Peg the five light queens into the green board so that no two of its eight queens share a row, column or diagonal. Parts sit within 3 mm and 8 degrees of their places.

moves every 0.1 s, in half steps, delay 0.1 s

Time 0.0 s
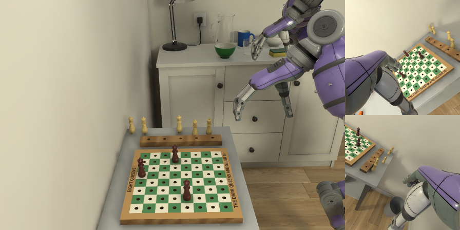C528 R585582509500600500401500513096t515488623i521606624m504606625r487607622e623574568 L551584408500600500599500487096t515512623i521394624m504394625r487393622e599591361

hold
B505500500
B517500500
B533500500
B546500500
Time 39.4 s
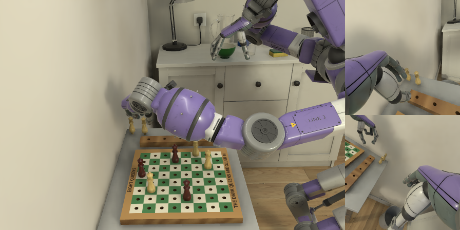C528 R549582513500600500401500513096t515488623i521606624m504606625r487607622e588574572 L473613464512593535564520426031t515476624i524431625m506430625r490460566e546593402

L495504565477518521500
L495506563477518521500
L495510561477520521500
L496516561477520521500
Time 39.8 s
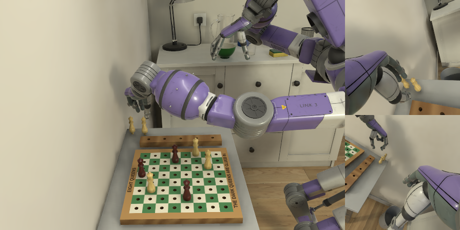C528 R549582513500600500401500513096t515488623i521606624m504606625r487607622e588574572 L471614476502598519551516415031t515476624i524431625m506430625r490460566e545588412

L497522551480518519500
L499526533486512516500
L499522518491508509500
L499512506
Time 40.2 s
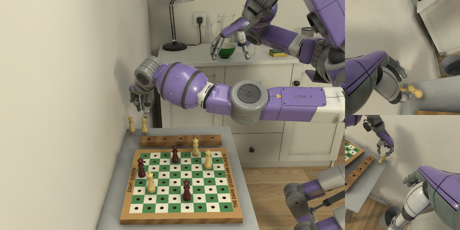C528 R549582513500600500401500513096t515488623i521606624m504606625r487607622e588574572 L470620485491599506538509408031t515476624i524431625m506430625r490460566e545586426

hold
hold
hold
L500510500
L502520500498500502500
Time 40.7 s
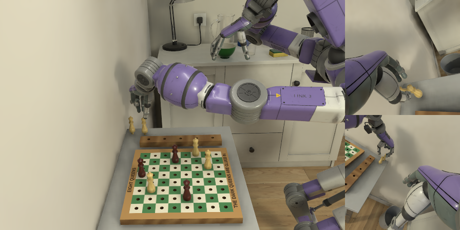C528 R549582513500600500401500513096t515488623i521606624m504606625r487607622e588574572 L470620485491599506538509408031t515476624i524431625m506430625r490460566e545586426

L500530500
L500534500500500500500
L500530500
L500518498
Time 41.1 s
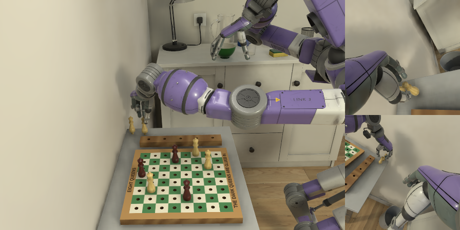C528 R549582513500600500401500513096t515488623i521606624m504606625r487607622e588574572 L470626486490599505538508408031t515476624i524431625m506430625r490460566e545590425

L500510498
L500504500
hold
hold
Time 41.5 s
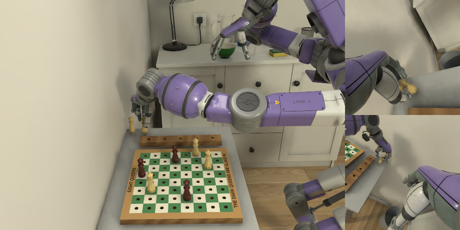C528 R549582513500600500401500513096t515488623i521606624m504606625r487607622e588574572 L470629485490599505538509408031t515476624i524431625m506430625r490460566e545591425

hold
hold
L500498500
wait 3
Lt500495500i500505500m500505500
hold
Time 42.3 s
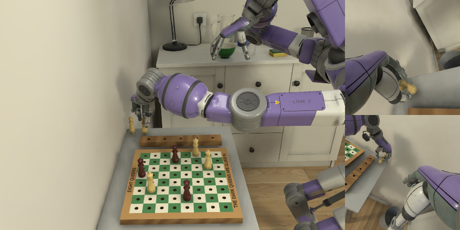C528 R549582513500600500401500513096t515488623i521606624m504606625r487607622e588574572 L470629485490599505538509408031t515476624i524431625m506431625r490460566e545591425

Lt500495500i500505500m500505500
Lt500495500i500505500m500505500
Lt500496500i500505500m500505500
Lt500496500i500505500m500505500
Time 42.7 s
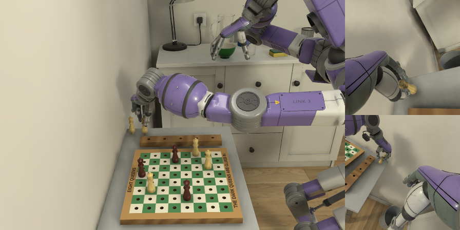C528 R549582513500600500401500513096t515488623i521606624m504606625r487607622e588574572 L470629485490599505538509408017t515470625i524438625m506438625r490460566e545591425

Lt500495500i500505500m500505500
Lt500495500i500505500m500505500
Lt500495500i500506500m500505500
Lt500499500i500501500m500501500
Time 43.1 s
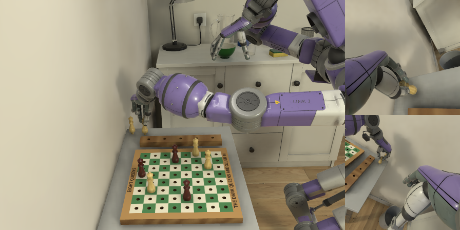C528 R549582513500600500401500513096t515488623i521606624m504606625r487607622e588574572 L470628485490599505538509408007t515465625i524444626m506443626r490460566e545591425

Lt500494498i499502499m500502498r500500499
Lt501489496i499503498m500504497r500500497
Li499504498
Li499505498m500506497r500500497
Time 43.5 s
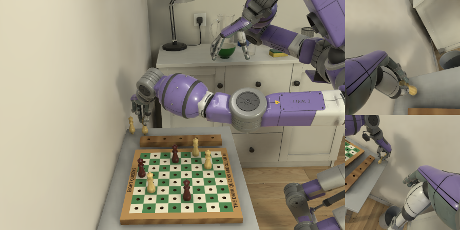C528 R549582513500600500401500513096t515488623i521606624m504606625r487607622e588574572 L470629485490599505538509408005t515463624i524444626m506443626r490459564e545591425

Lt501492498r500500497
Lr500500497
hold
L500490500m499506498r500499497
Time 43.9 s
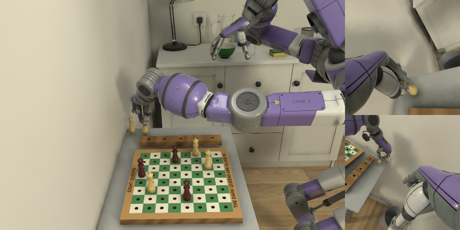C528 R549582513500600500401500513096t515488623i521606624m504606625r487607622e588574572 L470629485490599505538509408005t515464624i524444625m507443625r490459561e545591425

L500474500
L505452493
L514432482r500499498
L526426466e497482436
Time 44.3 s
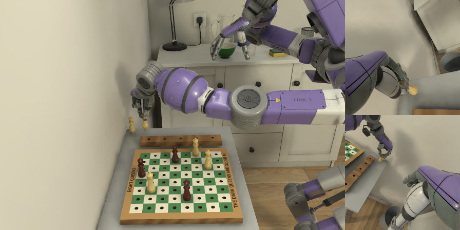C528 R549582513500600500401500513096t515488623i521606624m504606625r487607622e588574572 L471619484490599505538509408005t515464624i524444625m506444626r490458558e545588422

L541436448e499494409
L553452432t501491497r500499499e507510394
L558470425e513516395
L562482421e523520394
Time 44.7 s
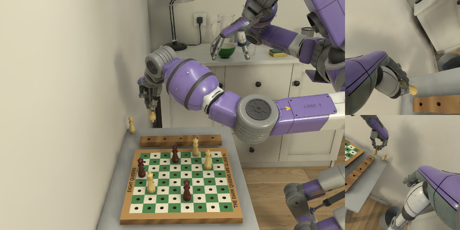C528 R549582513500600500401500513096t515488623i521606624m504606625r487607622e588574572 L480608472489599505538509408005t515463624i524444625m506444626r490457556e545587406

L562492421502500498500e528520401
L563496418e537520402
L563494418e540512412
L563496418500502498500e545508415
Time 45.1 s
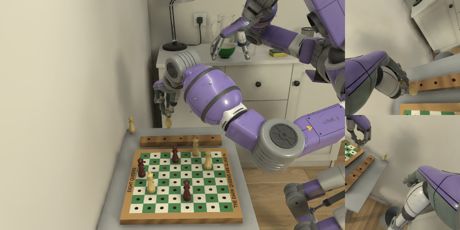C528 R549582513500600500401500513096t515488623i521606624m504606625r487607622e588574572 L496606453489599506538510408004t515463624i524444625m506444626r490457556e554592379

L562496421
L561494419
L562494421
L563496418500500500500
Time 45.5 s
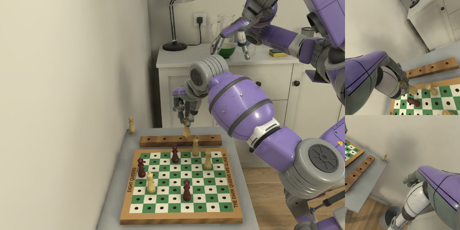C528 R549582513500600500401500513096t515488623i521606624m504606625r487607622e588574572 L508605438488599506538510408004t515463624i524444625m506444626r490457556e563593366

L563500418
L560510421
L558528425
L548548437
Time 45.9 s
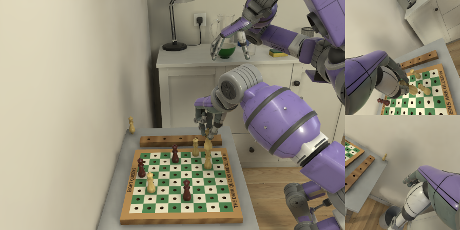C528 R549582513500600500401500513096t515488623i521606624m504606625r487607622e588574572 L522606421488599506538510408004t515463624i524444625m506444626r490457556e580592350

L532566455
L519564475
L509550489
L501530496
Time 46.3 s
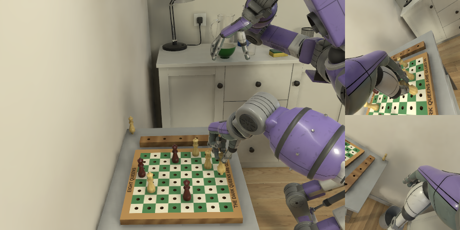C528 R549582513500600500401500513096t515488623i521606624m504606625r487607622e588574572 L529619412488599506538510408004t515463624i524444625m506444626r490457556e596589342

L500514500
hold
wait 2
L498502500
L498508500
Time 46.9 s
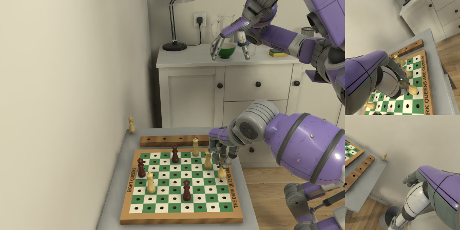C528 R549582513500600500401500513096t515488623i521606624m504606625r487607622e588574572 L529622412489599506538510408004t515463624i524444625m506444626r490457556e598589341

L498512500
L500512500
hold
hold
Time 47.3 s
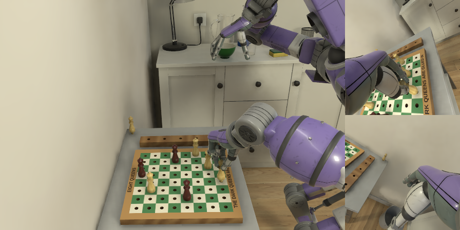C528 R549582513500600500401500513096t515488623i521606624m504606625r487607622e588574572 L528624412489599506538510408004t515463624i524444625m506444626r490457556e598589341

hold
L500506500t500492498m500506497
L500512500
L500512500
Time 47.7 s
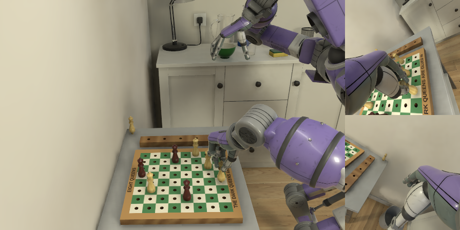C528 R549582513500600500401500513096t515488623i521606624m504606625r487607622e588574572 L528625412489599506538510408005t515464625i524444625m506444626r490457556e598589341

L500508500
L500504500
L500502500
hold
